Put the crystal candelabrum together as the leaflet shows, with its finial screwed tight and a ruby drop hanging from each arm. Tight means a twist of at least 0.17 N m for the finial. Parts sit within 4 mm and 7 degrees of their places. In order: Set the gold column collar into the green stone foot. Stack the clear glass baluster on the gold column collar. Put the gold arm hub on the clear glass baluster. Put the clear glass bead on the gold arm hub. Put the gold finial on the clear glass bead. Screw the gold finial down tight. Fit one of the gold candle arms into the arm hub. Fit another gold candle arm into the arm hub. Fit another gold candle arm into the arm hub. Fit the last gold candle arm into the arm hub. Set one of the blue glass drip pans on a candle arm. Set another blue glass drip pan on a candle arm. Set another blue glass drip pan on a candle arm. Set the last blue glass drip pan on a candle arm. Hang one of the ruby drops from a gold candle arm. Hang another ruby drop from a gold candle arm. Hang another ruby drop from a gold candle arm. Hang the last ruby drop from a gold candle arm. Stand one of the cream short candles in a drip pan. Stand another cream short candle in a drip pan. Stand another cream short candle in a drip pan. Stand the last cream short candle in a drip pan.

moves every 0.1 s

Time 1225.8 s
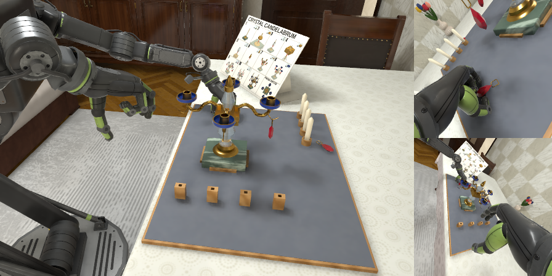C533 R463579382512599512567483572070t515504624i524589625m506589625r490540566l479539560e376554326 L518653518503600496419505558021t517478606i517428607m506457575r490460566l479461560e424596545

L500505501
L500506501t500500501
hold
hold
Lt500496501i500505500
hold
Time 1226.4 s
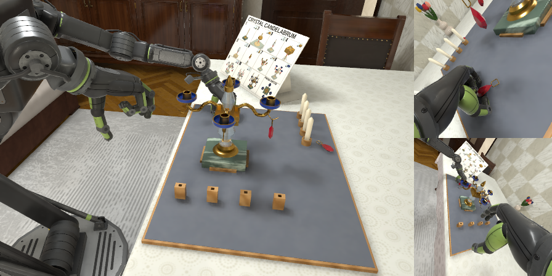C533 R463579382512599512567483572070t515504624i524589625m506589625r490540566l479539560e376554326 L518653518503600497419505558020t517478605i517429607m506457575r490460566l479461560e424596544

Li501505500
Lt500497501i500505500
Lt500497501i500505500
Lt500497501i500505500
Lt501497501i501505500
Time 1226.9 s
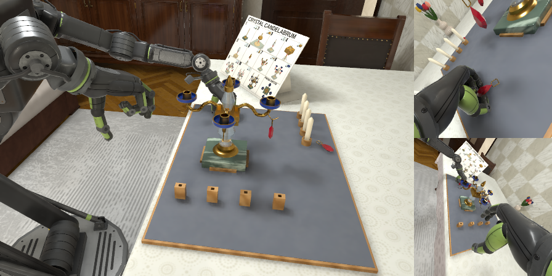C533 R463579382512599512567483572070t515504624i524589625m506589625r490540566l479539560e376554326 L518653518503600497419505558012t517474605i518437608m506457575r490460566l479461560e424596544

Lt501496501i501505500
Lt500500501i500501499m500500499l500500499
Lt500498499i500503498m500500497r500500497l500500497
Ll501500497
Lt500497500i501504499m500500497r500500497
Lm500500497r500500497l501500497
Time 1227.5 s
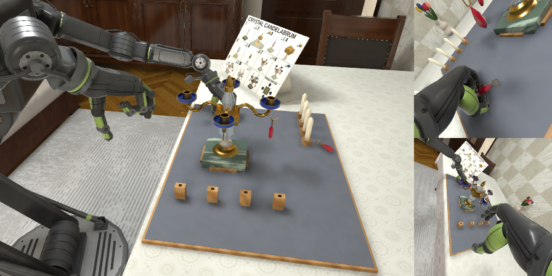C533 R463579382512599512567483572070t515504624i524589625m506589625r490540566l479539560e376554326 L518653518503600496419505558009t517471605i518438608m506457572r490460563l479461557e424596544

Lm500500497r500500497
Lm500500497r500500497l500500498
Li500505498m500500497r500499497l500499498
hold
Lm500500497
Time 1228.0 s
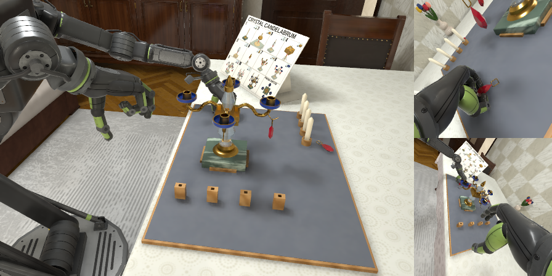C533 R463579382512599512567483572070t515504624i524589625m506589625r490540566l479539560e376554326 L518653518504600496419505558008t517471606i518438608m506457566r490459559l479460553e424596544

Lm500499498r500499499l500499499
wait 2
L499505500r499499499
L499504500
L499502500
L499499500
L499496500
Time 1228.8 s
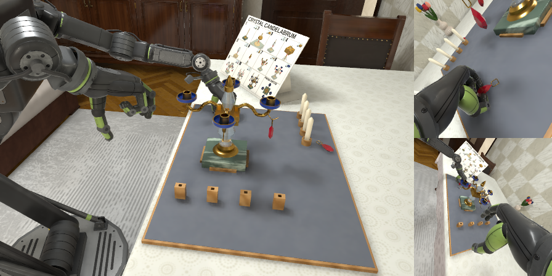C533 R464579382512599512567483572070t515504624i524589625m506589625r490540566l479539560e376555326 L518653518503600496419505558009t517471606i518438608m506456565r490458558l479459552e424596545

L499494500t500499499i501504498
L499493501t500500499m500500501r500500501l500500501e501492508
L499492501m500500502r500500502
L499493501i500502499l500501502
L499495501m500500502
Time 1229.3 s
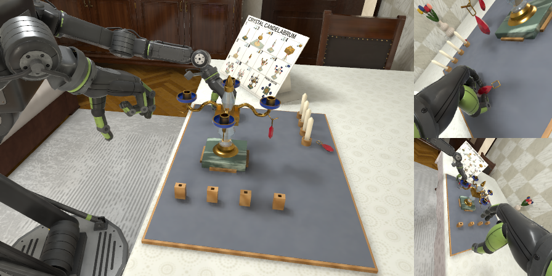C533 R464579382512599512567483572070t515504624i524589625m506589625r490540566l479539560e376555326 L518649517503600496419505558009t517472606i518439607m506456566r490458559l478459554e424594547

L500496502
hold
hold
hold
hold
L499497500
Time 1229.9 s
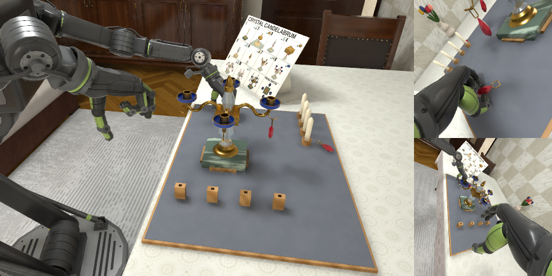C533 R464579382512599512567483572070t515504624i524589625m506589625r490540566l479539560e376555326 L518648518503600496419505558009t517472606i518439607m506456568r490458560l478460554e424594548

L498493500
L496487499
L494483498499499500500
L492479497498498500500
L490478496497498500500
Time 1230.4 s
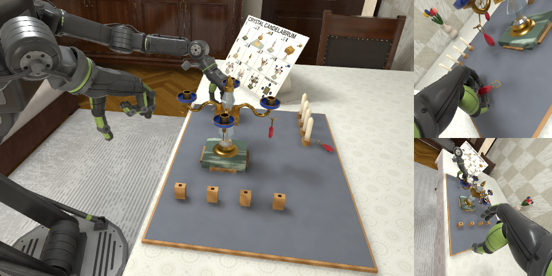C533 R464579382512599512567483572070t515504624i524589625m506589625r490540566l479539560e376555326 L515639516504600495418506556009t517472606i518439607m506456568r490458560l478460554e422592553

L489480493496496500500
L487484491494493500500
L485487489492490500500
L484489489490489500500
L482492487489488500500
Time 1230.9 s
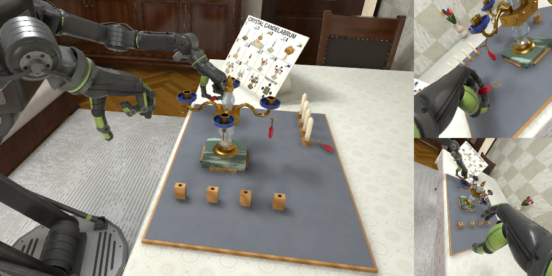C533 R464579382512599512567483572070t515504624i524589625m506589625r490540566l479539560e376555326 L508631510506598482410513541009t517472606i518439607m506456568r490458560l478460554e416593561

L481493487489487500500
L481493486489487500500
L482493486489487500500
L482494486489487500500
L482494486489487500500
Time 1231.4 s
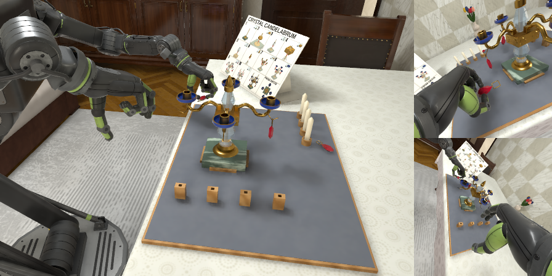C533 R464579382512599512567483572070t515504624i524589625m506589625r490540566l479539560e376555326 L499626502513593465403519515009t517472606i518439607m506456568r490458560l478460554e407599565

L482494486489487500500e489509503
L482494486489487500500
L482494484489487500500
L481495483489487500500
L482496482489487500500
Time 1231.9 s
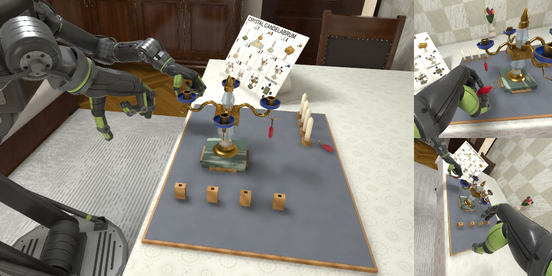C533 R464579382512599512567483572070t515504624i524589625m506589625r490540566l479539560e376555326 L489623493523584451403519487009t517472606i518439607m506456568r490458560l478460554e401607564

L482497481489487500500
L482498479489488500500
L482499478489488499500
L483498477490488499500
L483497476490488500500
